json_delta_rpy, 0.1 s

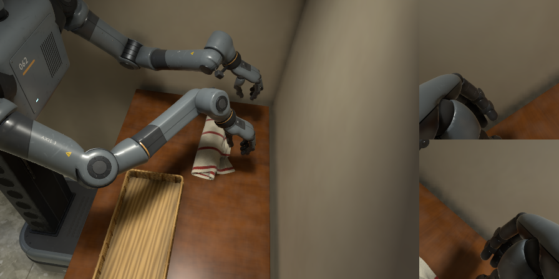R 679 36 118, -4 0 -100, 99 10 -4, 20, tips 17 28 123, 25 65 125, 6 65 125, -14 65 121. L 693 227 164, 7 5 -100, -99 -8 -7, 21, tips 16 -28 123, 25 -65 125, 6 -65 124, -14 -65 121. Base. Camera 609 -643 943, -2 64 -77, 99 12 8

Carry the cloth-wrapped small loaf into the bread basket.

{"left": {"position": {"x": 0.0, "y": -2.9, "z": 6.3}, "rotation": {"roll": 0.2, "pitch": -0.6, "yaw": 0.0}, "grip": 0.22}}
